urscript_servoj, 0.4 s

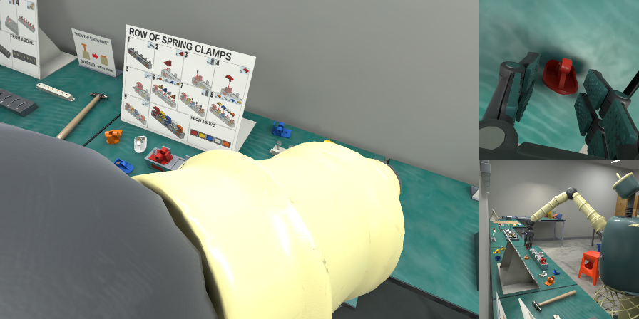R joints 146 35 -6 95 -31 -44 -31, 732 -557 36, 8 3 -100, 44 -90 0, 52. Torso joints 464. Base. Camera 377 -571 637, 48 42 -77, 67 -74 1
servoj([2.5498, 0.6186, -0.1038, 1.6575, -0.5425, -0.7730, -0.5388])
rq_move(137)
set_torso([0.464])
set_base([0.000, 0.000, 0.0000])

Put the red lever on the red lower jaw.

servoj([2.7277, 0.8643, -0.1526, 1.8086, -0.5813, -0.4637, -0.6388])
set_base([0.000, 0.000, -0.0002])
